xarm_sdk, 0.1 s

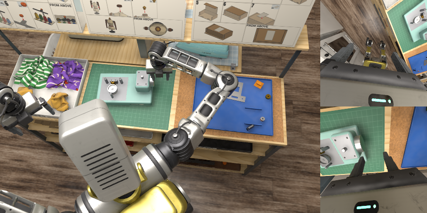R 392 -386 153, 1 1 -100, -60 -80 -1, 54. L 386 118 422, 0 0 -100, 0 -100 0, 110. Base. Camera -152 -64 1236, 36 -20 -91, -60 -80 -7
right.set_servo_cartesian([392.3, -385.5, 153.5, -179.5, -0.1, -37.2])
right.set_gripper_position(418)
left.set_servo_cartesian([386.4, 118.2, 421.9, 179.9, 0.0, 0.1])
left.set_gripper_position(850)
base.move(0.0, 0.0, 0.0)

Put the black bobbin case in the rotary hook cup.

right.set_servo_cartesian([354.7, -436.8, 139.5, -179.7, 0.4, -39.2])
left.set_servo_cartesian([386.3, 118.3, 421.9, 180.0, -0.1, 0.1])
base.move(-0.2, 0.0, 0.0)
